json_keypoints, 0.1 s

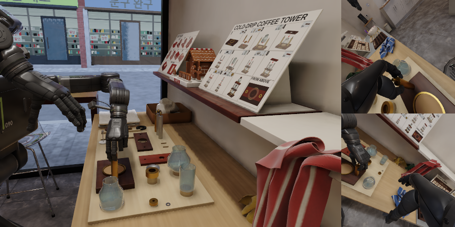R 360 -242 1095, 0 0 -100, 99 17 0, 96, tips 15 -12 123, 21 106 124, 4 106 125, -13 107 122, -28 104 102. L 434 -14 903, 0 1 -100, -9 100 1, 18, tips 15 -29 124, 25 -61 126, 7 -62 125, -10 -42 56, -22 -41 51. Base. Camera 642 -770 1281, 0 96 -27, 100 1 2
{"right": {"points": [360.1, -242.9, 1215.0, 303.3, -252.2, 1094.8, 417.7, -232.5, 1095.3], "thumb": [15.0, -12.0, 123.1], "index": [21.1, 105.7, 124.2], "middle": [4.0, 106.2, 125.3], "ring": [-12.5, 106.7, 121.6], "little": [-28.1, 104.4, 102.2]}, "left": {"points": [434.5, -14.7, 1022.8, 432.6, 4.7, 902.9, 436.2, -32.9, 902.7], "thumb": [15.0, -29.1, 124.1], "index": [24.6, -61.3, 125.9], "middle": [6.6, -62.5, 125.1], "ring": [-9.8, -42.0, 56.1], "little": [-21.8, -41.1, 51.1]}, "base": [0.0, 0.0, 0.000]}

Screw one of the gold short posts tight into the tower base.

{"right": {"points": [360.2, -242.6, 1215.1, 303.5, -252.0, 1094.8, 417.8, -232.2, 1095.3], "thumb": [14.9, -11.9, 123.1]}, "left": {"points": [434.4, -14.5, 1022.6, 438.1, -3.0, 902.7, 430.8, -24.5, 902.6], "thumb": [15.6, -41.2, 120.7], "index": [23.2, -54.4, 123.9], "middle": [6.4, -58.1, 123.5], "ring": [-9.8, -43.4, 55.6], "little": [-21.7, -41.7, 50.5]}, "base": [0.1, -0.1, 0.000]}
